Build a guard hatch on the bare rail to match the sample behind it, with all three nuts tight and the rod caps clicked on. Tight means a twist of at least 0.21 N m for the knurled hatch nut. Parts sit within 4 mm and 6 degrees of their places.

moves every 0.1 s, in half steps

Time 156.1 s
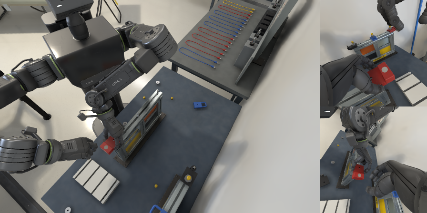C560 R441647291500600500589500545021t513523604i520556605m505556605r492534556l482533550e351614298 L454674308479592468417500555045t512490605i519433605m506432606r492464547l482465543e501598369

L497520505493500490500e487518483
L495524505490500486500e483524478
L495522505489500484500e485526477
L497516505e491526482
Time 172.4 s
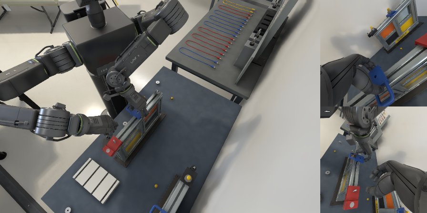C560 R455647310500600500589500545021t513523604i520556605m505556605r492534556l482533550e365614317 L479674343500600501416500554045t512492605i520435605m506434605r492465547l482465543e510588394

L499504504
hold
hold
hold
hold
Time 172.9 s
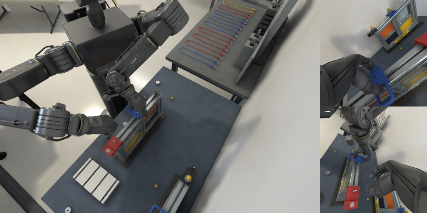C560 R455647310500600500589500545021t513523604i520556605m505556605r492534556l482533550e365614317 L479674343500600501416500554045t513492605i520435605m506435605r492465547l482465543e510589393

L499508504496500495500e495510491
L497518505493500490500e489516482
L495524505489500484500e476516475
L493522506489500484500
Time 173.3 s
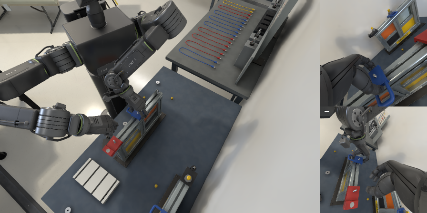C560 R455647310500600500589500545021t513523604i520556605m505556605r492534556l482533550e365614317 L478677344507600497416508554045t513492605i520435605m506434605r492465547l482465543e508591391

L495516505492500488500
L497512505
L501508504
L503504503501500502500
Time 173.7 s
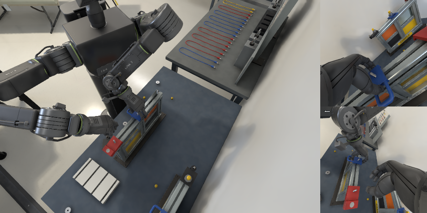C560 R455647310500600500589500545021t513523604i520556605m505556605r492534556l482533550e365614317 L478679344511599495417512554045t513491605i520434605m506434605r492465547l482465543e505592389

L504504501504500507500
L504506501508500512500e536520502
L504510501511500516500
L504512501510500514500e540530501
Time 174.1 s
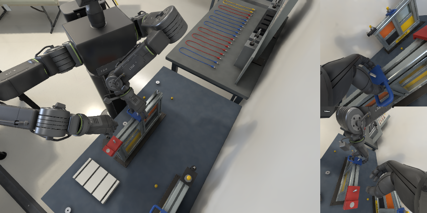C560 R455647310500600500589500545021t513523604i520556605m505556605r492534556l482533550e365614317 L479680343504600499416504554045t513491605i520434605m506434605r492465547l482465543e510595389

L502512501507500509500
L501508504
L501506504501500502500t502487499r500499500
hold
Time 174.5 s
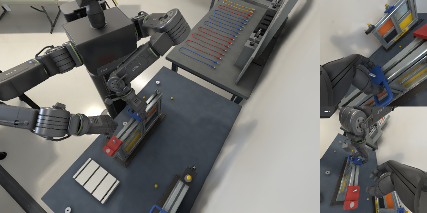C560 R455647310500600500589500545021t513523604i520556605m505556605r492534556l482533550e365614317 L479681343501600501416500554045t513492605i520434605m506434605r492465547l482465543e513597389

hold
L501490504e491484505
L501474504e481462514
L499454502e474446526
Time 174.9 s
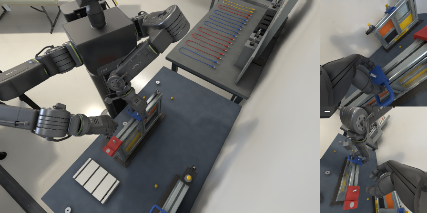C560 R455647310500600500589500545021t513523604i520556605m505556605r492534556l482533550e365614317 L479678343501600502416500554045t514492605i520434605m506435605r492464547l482465543e512594390

L499442502e476442532
L499442504e482452532
L501450504e485460529
L501468502e490476517
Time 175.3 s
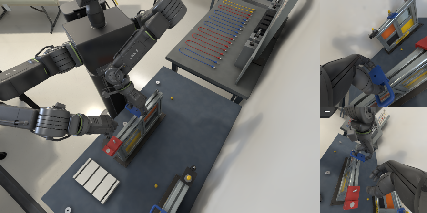C560 R455647310500600500589500545021t513523604i520556605m505556605r492534556l482533550e365614317 L479669344501600501416500554045t514492605i520434605m506435605r492464547l482465543e508585396

Le494490508
hold
hold
Lt499487498i499506499m499506499
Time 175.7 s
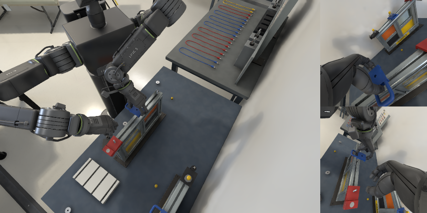C560 R455647310500600500589500545021t513523604i520556605m505556605r492534556l482533550e365614317 L479668343501600502416500554045t514492605i520434605m506435605r492464547l482465543e507584397

hold
hold
L501508504495504497500
L501516504493506496500e505512488
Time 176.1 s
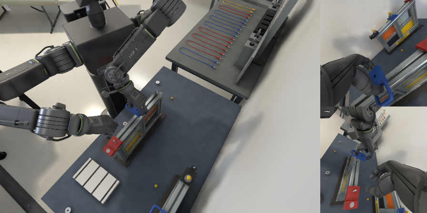C560 R455647310500600500589500545021t513523604i520556605m505556605r492534556l482533550e365614317 L479669343502600500417501555045t512492604i519434605m505434605r492464547l482465543e507584397

L500518506493504496500e510520485
L499516504e515522486
L501514504e509520487
L501514502
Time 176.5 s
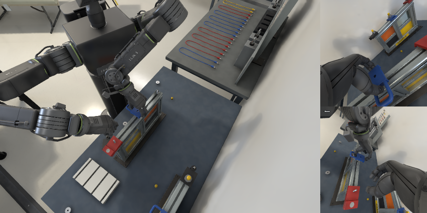C560 R455647310500600500589500545021t513523604i520556605m505556605r492534556l482533550e365614317 L479672343503600498417504556045t512492604i519434605m505434605r492464547l482465543e509587395

L501516504
L499516504e509520487
hold
hold
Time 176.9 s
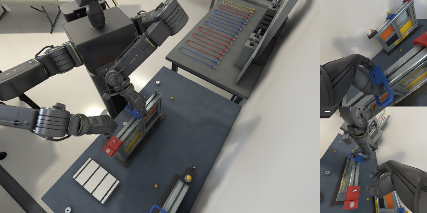C560 R455647310500600500589500545021t513523604i520556605m505556605r492534556l482533550e365614317 L479674344503600498417504556045t512492604i519434605m505434605r492464547l482465543e510589393

hold
hold
L499510504496500495500e497512490
L497518505493502490500e488518480
L495524505490500486500e475514476
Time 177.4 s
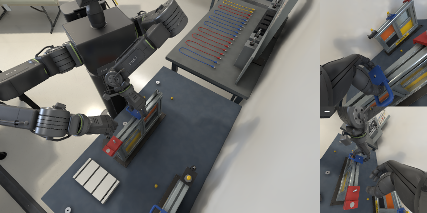C560 R455647310500600500589500545021t513523604i520556605m505556605r492534556l482533550e365614317 L478676344506600496418507556045t512492604i519434605m505434605r492464547l482465543e509591392

L495522505489500484500e462506477
L497518505492500488500
L499512504
hold
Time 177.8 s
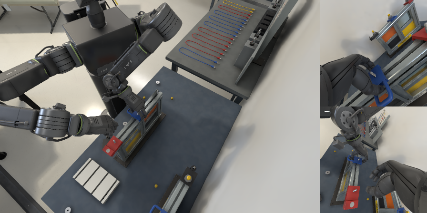C560 R455647310500600500589500545021t513523604i520556605m505556605r492534556l482533550e365614317 L478680344513599491419516556045t513491604i519434605m505434605r492464547l482465543e504592388

L503502503
L504504501504500507500
L504506501508500512500e534518503
L504508501509500516500
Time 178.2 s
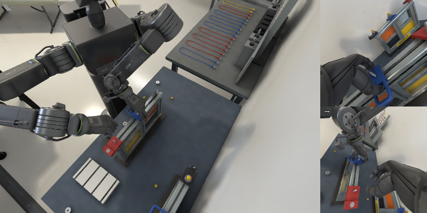C560 R455647310500600500589500545021t513523604i520556605m505556605r492534556l482533550e365614317 L478680344510599493418512556045t512491604i519434605m505434605r492464547l482465543e507593389

L504510501508500514500e542528501
L502510501507500509500e532528497
Le521524494
L501508504501500502500
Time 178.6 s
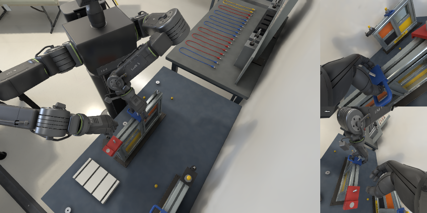C560 R455647311500600500589500545021t513523604i520556605m505556605r492534556l482533550e365614317 L479681344503600498418504556045t512491604i519434605m505434605r492464547l482465543e513597389

hold
hold
hold
hold
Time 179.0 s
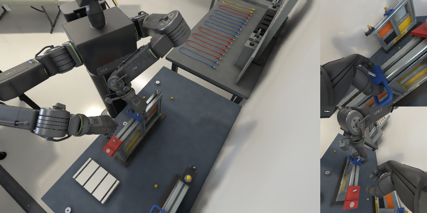C560 R455647310500600500589500545021t513523604i520556605m505556605r492534556l482533550e365614317 L479682344503600498417504556045t513492604i519434605m505434605r492464547l482465543e513598389

hold
Rt500493500i500507500m500507500 Lt500493500i500503500m500503499
Rt500488500i500513500m500512500 Lt499500500i500501500m500501500
Rt500483500i500517500m500517500 Lt500501500i500499500m500499500
Rt500484500i500516500m500516500 Lt500501500i500498500m500498500
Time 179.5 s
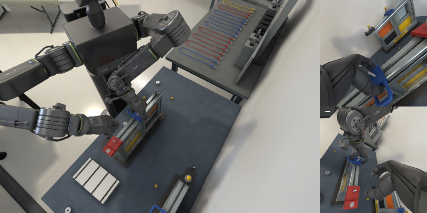C560 R455647310500600500589500545042t513512604i520567605m505567605r492534556l482533550e365614317 L479682344503600498417504556047t512494604i519434605m505434605r492464547l482465543e513598389

Lt500502500i500497500m500497500
Rt500494500 Lt500502500i500497500m500497500
Lt500507500i500492500m500491500r500500502l500501503
Lt500504500r500501503
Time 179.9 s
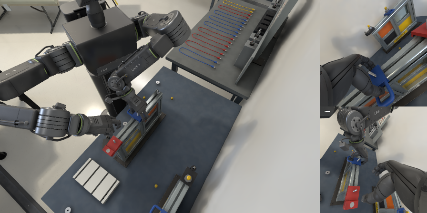C560 R455647310500600500589500545063t513502604i520577605m505577605r492534556l482533550e365614317 L479682344503600498417504556052t513495604i519431605m505431605r492464547l482465543e513598389

Li500494500r500502506l501502505
Lr500501504l500500503
R493508506 L501490504i501499500r500500503l500500503e495488505
R481524514 L504472507500502500500t500499500r500500502l500500501e491466519
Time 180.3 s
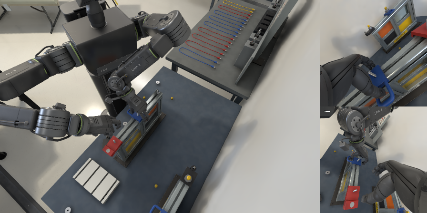C560 R455647310500600500589500545064t513501604i520577605m505577605r492534556l482533550e364614317 L479682344503600498417504556063t513499604i519424605m505424605r492466552l482466547e513597389

R460550522501502498500 L519458522500512500500l500500501e496438545
R441576533501504498500 L542454546500526500500r500500502l500500501e526428576
R429598543501508498500 L573452567502542501500e572438615
R429610549501514498500 L603448577505552505500r500500501e622472655
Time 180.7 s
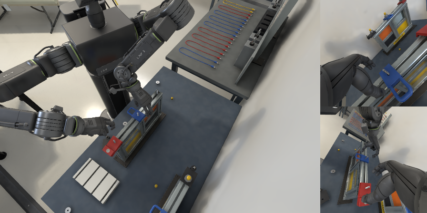C560 R445660315502600501590498543064t513501604i520577605m505577605r492534556l482533550e353622321 L485674350503600497426504568062t513498604i520424605m505423605r492466555l481466549e517586401

R437620549500518500500 L622442572507558504500l501501501e642504689
R448628546501524502500 L633436560507558504500r500501501
R458636541501528502500 L634432549507558504500e611564703
R464640533501530502500 L633428544505558503500e586590688
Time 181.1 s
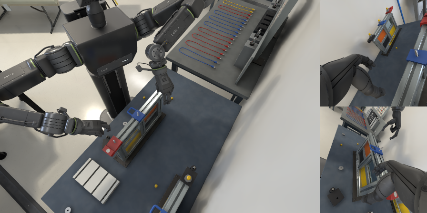C560 R435683323502600501595498530064t513501604i520577605m505577605r492534556l482533550e341634330 L508663361499600502455498589062t513498604i520424605m505423605r492466556l482467550e541590437

R470642525499530502500 L632428548502560499500e560602668
R476644519499530502500 L630432555499562498500
R481642514499526502500 L613442555497558497500
R484640511499522502500 L587456550495550497500
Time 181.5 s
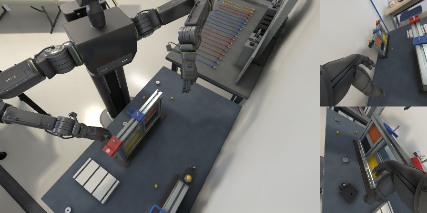C560 R430710326501600501599499511064t513501604i520577605m505577605r492534556l482533550e339638332 L531651370499600502491498600062t513498604i520424605m505423605r492466556l482467550e550608465

R488624508499518502500e537522469 L556472536496534499500
R493598504e530530475 L528484519
R497564503e520528484
R498530501499502498500e514512490 L499496502501502498500
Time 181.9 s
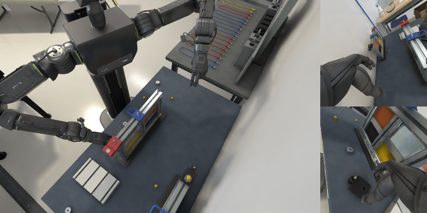C560 R429729327500600501600500504064t513501604i520577605m505577605r492534556l482533550e345643327 L538647375499600499506501600062t513498604i520424605m505423605r492466556l482467550e550614471

hold
hold
hold
hold
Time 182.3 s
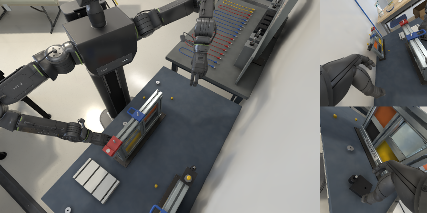C560 R429730327500600500600500503064t513501604i520577605m505577605r492534556l482533550e345643327 L538647375500600500506500600062t513498604i520424605m505423605r492466556l482467550e550613471

hold
hold
hold
L498500501
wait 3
R499512502
R499526504498500501500
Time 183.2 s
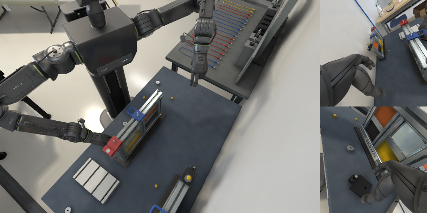C560 R429731327500600500600500503064t513501604i520577605m505577605r492534556l482533550e346643326 L538647374500600500506500600062t513498604i520424605m505423605r492466556l482467550e550613471

R501538504
R501544504 L498498501
R499546502
R499542502
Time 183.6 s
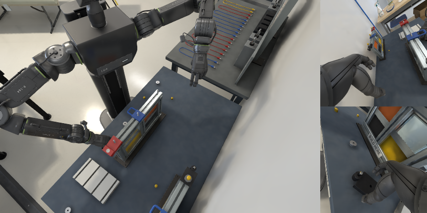C560 R429737328500600500600500503064t513501604i520577605m505577605r492534556l482533550e349646324 L538647374500600500506500600062t513498604i520424605m505423605r492466556l482467550e550613471

R499526502
hold
hold
hold
Rt500504500i500496500m500497500 L499500502
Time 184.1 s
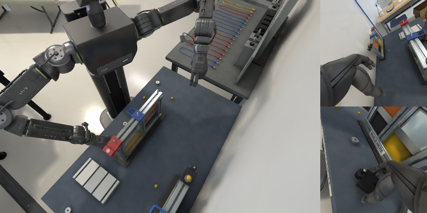C560 R429742328500600500600500503064t513501604i520577605m505577605r492534556l482533550e350648324 L538647374500600500506500600062t513498604i520424605m505423605r492466556l482467550e550613471

Rt500506500i500493500m500495500
Rt500506500m500495500
Rt500506500i500494500m500495500
Rt500505500i500494500m500495500
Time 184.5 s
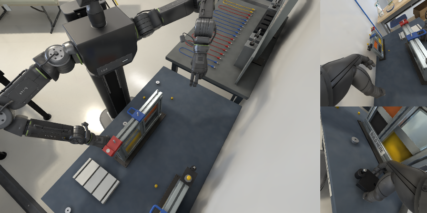C560 R429742328500600500600500503050t513508604i520570605m505571605r492534556l482533550e350648324 L538647374500600500506500600062t513498604i520424605m505423605r492466556l482467550e550613471

Rt500505500i500494500m500495500
Rt499500500i500500501m500495500
Ri500501500m500495500
Rt500503500i500498500m501500500
Rt501509500i500496500m500499500r500500499l500500499
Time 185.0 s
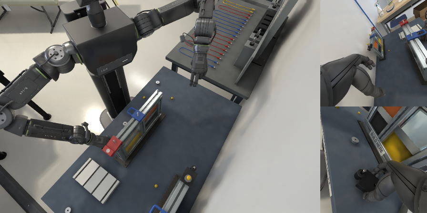C560 R429742328500600500600500503048t512508604i520568605m505567605r492534556l482533550e350648324 L538647374500600500506500600062t513498604i520424605m505423605r492466556l482467550e550613471

Rt501514499i500494499m500497499r500500497l500500498
Rt501514499i499494500m500495499
R501498502i499493499m500494499l501500498
R501482502r500500498l501500498
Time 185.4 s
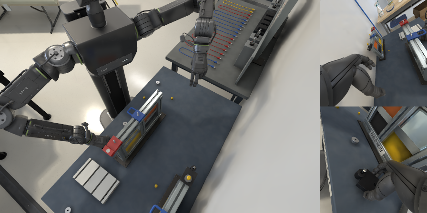C560 R429742328500600500600500503045t513510605i520568605m505568605r492534553l482533548e350648324 L538647374500600500506500600062t513498604i520424605m505423605r492466556l482467550e550613471

R500460500i500492499r500500498
R500426500m500494499r500500498l500500498
R502398499500498500500
R506372500500492500500r500500498l500500498
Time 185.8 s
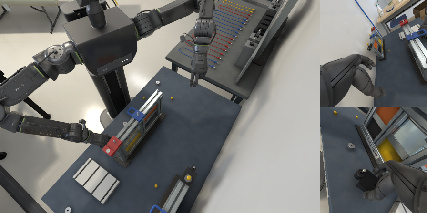C560 R429730327500600499600500503045t513510605i520567605m505568605r492534551l482533546e346643326 L538647374500600500506500600062t513498604i520424605m505423605r492466556l482467550e550613471

R511358503500488500500
R516352504502486499500
R522352504502484501500r500501498l500501499
R529352506502482501500
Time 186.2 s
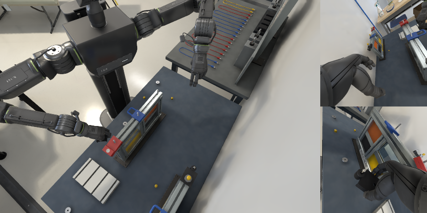C560 R431708327500600499600500510045t513510605i520567605m505567605r492534550l482533545e339638332 L538647374500600500506500600062t513498604i520424605m505423605r492466556l482467550e550613471

R534354509500482500500
R544358515500482500500
R555364524500484500500r499501499l500501499
R572376536e573450440
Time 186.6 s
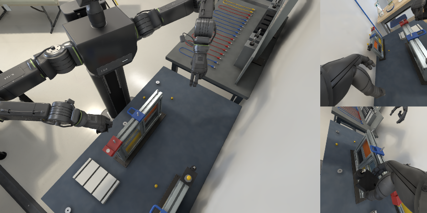C560 R438682329500600499598500520045t513510605i520567605m505567605r492535548l482534544e343634328 L538647374500600500506500600062t513498604i520424605m505423605r492466556l482467550e550613471

R586390548502498499500e588438436
R601416563502508499500e611426436
R611440577502516499500
R616466586500524500500
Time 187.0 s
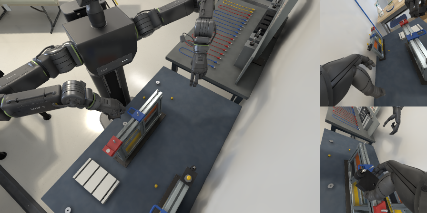C560 R457663339499600500598501519045t513510605i520567605m505567605r491536547l482535543e362622316 L538647374500600500506500600062t513498604i520424605m505423605r492466556l482467550e550613471

R617486592499532498500
R616500596499538498500e682430482
R616508600501544496500e694436504
R614512601501550496500e706444529
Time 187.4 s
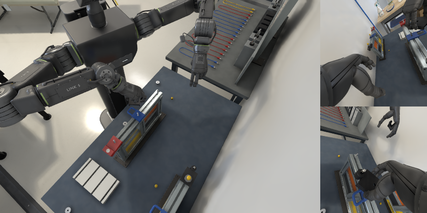C560 R478662356498600499600502497045t513510605i520567605m505567605r491536547l482535543e394609312 L538647374500600500506500600062t513498604i520424605m505423605r492466556l482467550e550613471

R610514602501558496500e707450556
R601514600499564496500t502513498r500501499e694438591
R586514592499566496500e665434616
R561522568499554496500e620444608
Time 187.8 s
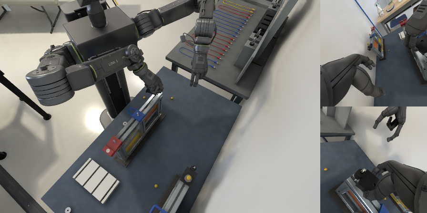C560 R496665373498600500592502460045t514510604i520567605m505567605r491536547l482535543e429597326 L538647374500600500506500600062t513498604i520424605m505423605r492466556l482467550e550613471

R535528544499538496500e575462583
R514522519e538480547
hold
R498500501501502498500
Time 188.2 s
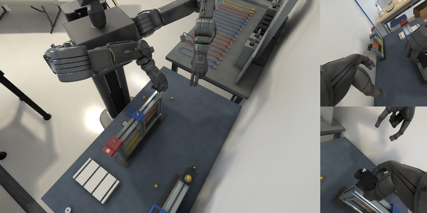C560 R501669379499600499584501445045t514510604i520567605m505567605r491536547l482535543e439592337 L538647374500600500506500600062t513498604i520424605m505423605r492466556l482467550e550613471

hold
R499498502
hold
hold
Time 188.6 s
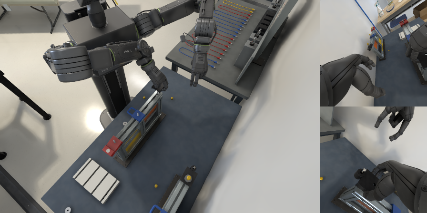C560 R501668379499600500584500445045t514510604i520567605m505567605r491536547l482535543e439592337 L538647375500600500506500600062t513498604i520424605m505423605r492466556l482467550e550613471

hold
hold
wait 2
R496498499
hold
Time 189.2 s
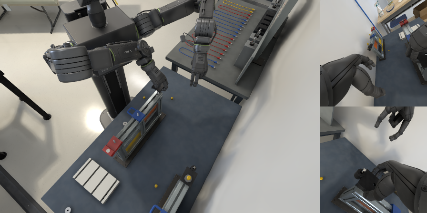C560 R501668379499600500584500445045t514510604i520567605m505567605r491536547l482535543e439592337 L538647374500600500506500600062t513498604i520424605m505423605r492466556l482467550e550613471

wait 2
Rt500513499
hold
R496502501
R496508499
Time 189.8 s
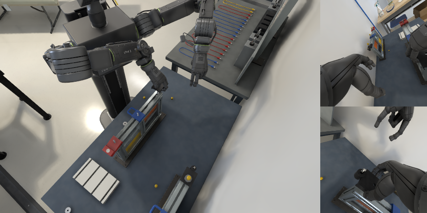C560 R501668378499600500584500445045t513510605i520567605m505567605r491536547l482535543e439592337 L538647374500600500506500600062t513498604i520424605m505423605r492466556l482467550e550613471

R496512499
R496514499
R496514501
R496514501
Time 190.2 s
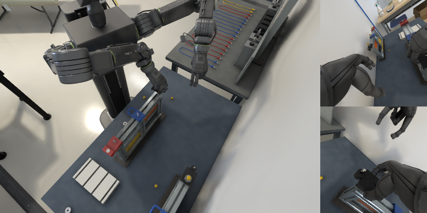C560 R501671378499600500584500445045t513510605i520567605m505567605r491536547l482535543e440594337 L538647374500600500506500600062t513498604i520424605m505423605r492466556l482467550e550613471

R496514501
R498516501
R498514501
hold
